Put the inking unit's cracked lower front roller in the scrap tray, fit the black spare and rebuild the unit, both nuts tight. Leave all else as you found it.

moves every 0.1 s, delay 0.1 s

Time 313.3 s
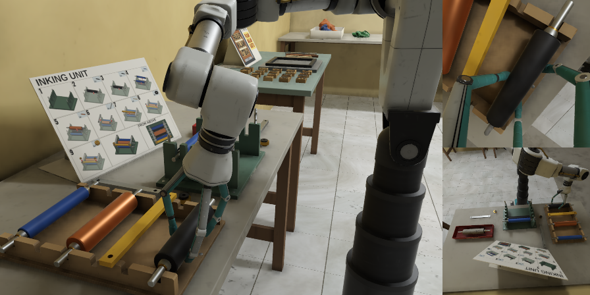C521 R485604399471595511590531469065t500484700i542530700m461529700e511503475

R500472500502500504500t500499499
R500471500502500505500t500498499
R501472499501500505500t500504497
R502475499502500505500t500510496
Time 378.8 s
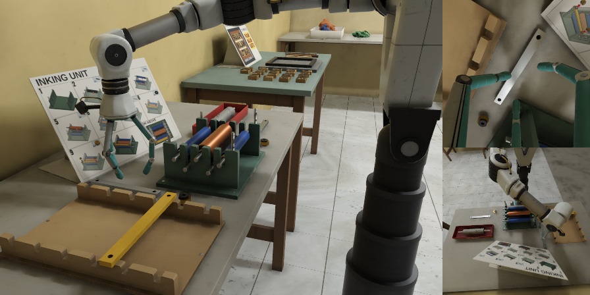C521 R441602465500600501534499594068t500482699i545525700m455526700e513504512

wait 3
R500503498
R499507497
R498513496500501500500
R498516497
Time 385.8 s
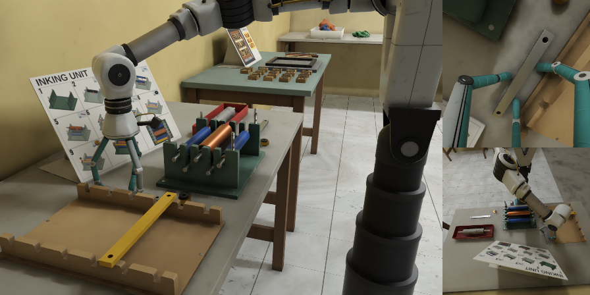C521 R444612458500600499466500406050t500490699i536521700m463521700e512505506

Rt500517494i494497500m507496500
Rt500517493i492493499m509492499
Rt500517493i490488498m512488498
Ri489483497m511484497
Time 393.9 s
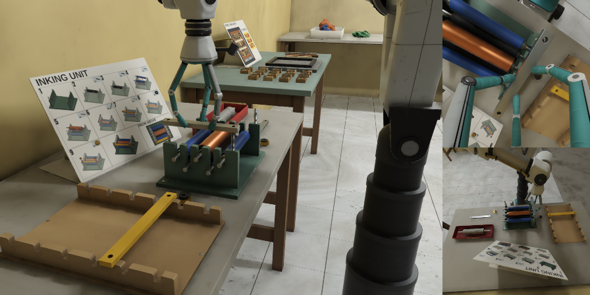C521 R489572471501600499467499406043t500492698i533519700m467519700e531468543

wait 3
R500499499
R500501498
R501503498
R501505498
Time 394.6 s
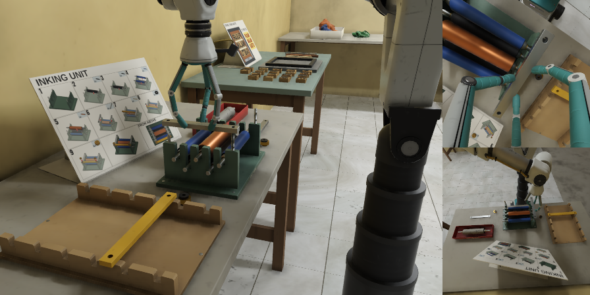C521 R489573470501600499467499406043t500492698i533519700m467519700e531468542

R501506499
R501506498
R501506498
R501506498
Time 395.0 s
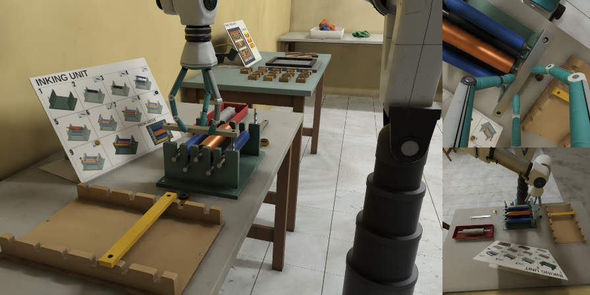C521 R489575470501600499467500406043t500492698i533519700m467519700e530470542

R501505499
R501503499
R500501499
hold
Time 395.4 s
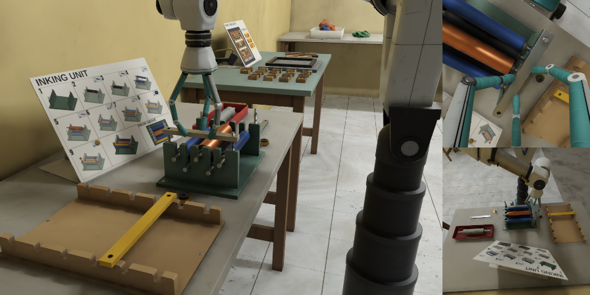C521 R489578470501600499467499406043t500492698i533518700m467519700e529471542

hold
R501498499
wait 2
R501499499
R501500499500501500500
R502502499
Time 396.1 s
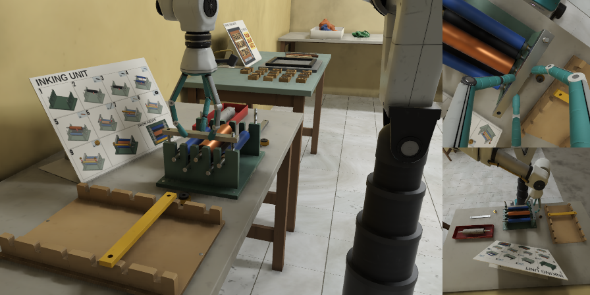C521 R489578470501600499467499406043t500492698i533518700m467519700e529471542

R501504499
R502505499
R502505500
R502505499
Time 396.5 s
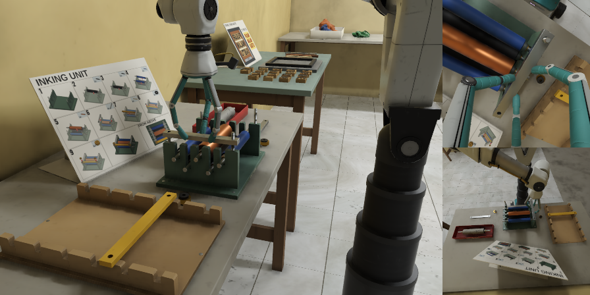C521 R489580470501600499466499406043t500492698i533518700m467519700e529472542

R502505499
R501506499
R500505499
R500504499
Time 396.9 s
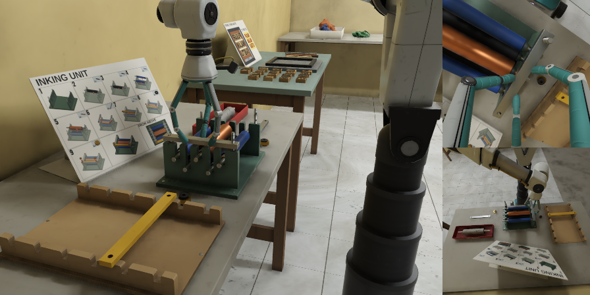C521 R489583470501600499466499406043t500492698i533518700m467519700e528474542

hold
R501500499
hold
hold
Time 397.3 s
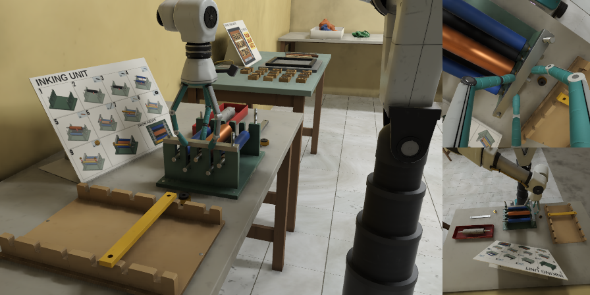C521 R489584470501600499466499406043t500492698i533518700m467519700e528474542

Rt500492499i514508500m486508500
Rt500494498i516509501m484509501
Rt500495498i516509501m484509501
Rt500492500i509506499m493505499
Rt500494503i500500499m501500499
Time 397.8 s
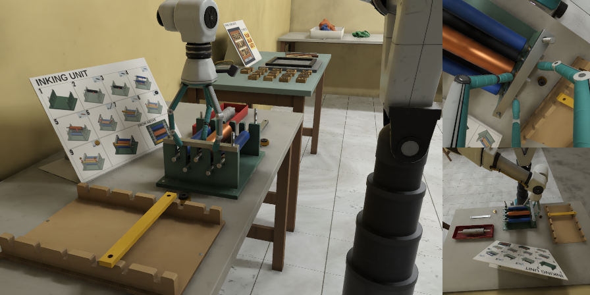C521 R489584470501600499466499406071t500486696i548527701m452528701e528474542

Ri496498499m504498499
Ri495498499
Rt500500501
hold
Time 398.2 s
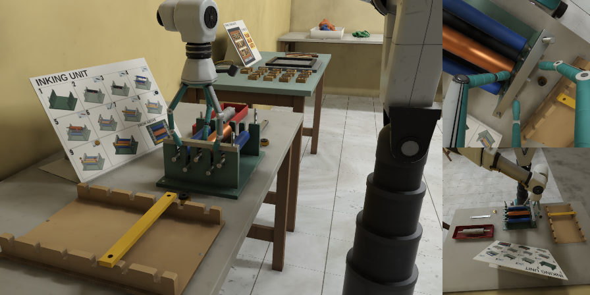C521 R489584470501600499466499406070t500480699i545526700m455526700e528474542

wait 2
R501495499
R501490499
R502484501
R503480505500499500500
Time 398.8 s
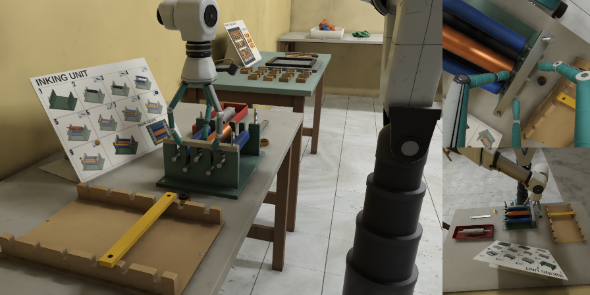C521 R489581471501600499466499406070t500480699i545526699m455526700e529473542

R506477512500495500500e514487513
R509476521501490500500
R512478532501485500500
R514480541500482500500
